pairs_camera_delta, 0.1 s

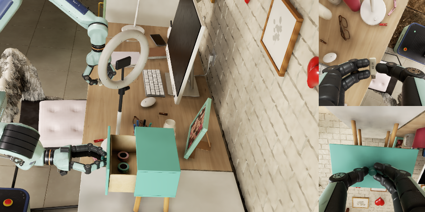R -224 206 1663, 99 6 13, -7 -59 80, 10, tips 0 -19 176, 15 14 178, -15 14 178. L -279 -108 2021, -5 81 58, -87 25 -43, 13, tips 0 20 158, 15 -15 160, -15 -15 159. Camera 2082, 13 -80 -58

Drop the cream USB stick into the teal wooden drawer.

R: position x=+0 y=+0 z=+0 rotation rx=+0.0 ry=-0.1 rz=+0.0 grip=-10 thumb thumb_x=+0 thumb_y=+14 thumb_z=-5 index index_x=+0 index_y=-11 index_z=-4 middle middle_x=+0 middle_y=-11 middle_z=-4 | L: position x=-26 y=-6 z=-37 rotation rx=+0.4 ry=-3.8 rz=-3.2 grip=-13 thumb thumb_x=+0 thumb_y=-5 thumb_z=-2 index index_x=+0 index_y=+4 index_z=-2 middle middle_x=+0 middle_y=+4 middle_z=-2
